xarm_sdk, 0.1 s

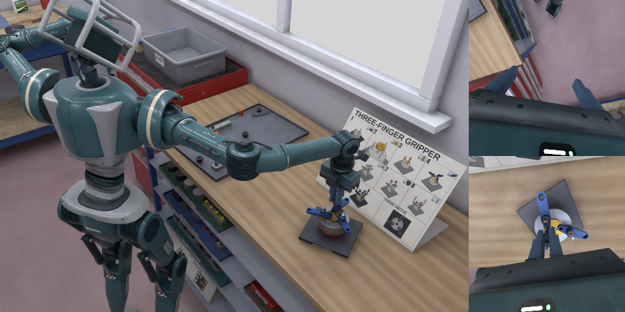R 121 -746 129, 0 0 -100, -44 -90 0, 11. L 331 248 287, 0 0 -100, -42 91 0, 110. Base. Camera -896 -809 1023, 75 29 -60, 36 -93 -1
right.set_servo_cartesian([120.5, -745.6, 129.0, 180.0, 0.0, -26.3])
right.set_gripper_position(81)
left.set_servo_cartesian([330.9, 248.4, 287.2, -179.9, 0.2, -155.0])
left.set_gripper_position(850)
base.move(0.0, 0.0, 0.0)

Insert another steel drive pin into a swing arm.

right.set_servo_cartesian([119.6, -745.9, 128.0, 180.0, 0.0, -26.4])
right.set_gripper_position(0)
left.set_servo_cartesian([330.8, 248.5, 287.1, -179.9, 0.2, -155.0])
